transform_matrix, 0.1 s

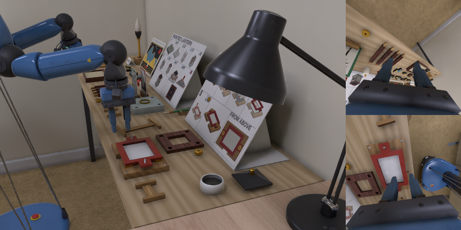R 500 -373 122, 1 0 -100, -99 -11 -1, 32. L 366 309 175, 12 44 -89, -64 72 27, 55. Base. Camera 443 -1344 541, 21 90 -37, 97 -23 -3
right matrix: 0.106 -0.994 0.008 0.500 -0.994 -0.106 0.002 -0.373 -0.001 -0.008 -1.000 0.122; gripper: 0.032
left matrix: -0.760 -0.639 0.122 0.366 -0.535 0.720 0.442 0.309 -0.370 0.270 -0.889 0.175; gripper: 0.055
base: 0.000 0.000 0.000

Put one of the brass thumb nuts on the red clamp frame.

right matrix: 0.107 -0.994 0.002 0.500 -0.994 -0.107 0.005 -0.373 -0.005 -0.003 -1.000 0.150
left matrix: -0.544 -0.839 0.027 0.398 -0.805 0.530 0.268 0.275 -0.239 0.124 -0.963 0.139; gripper: 0.037
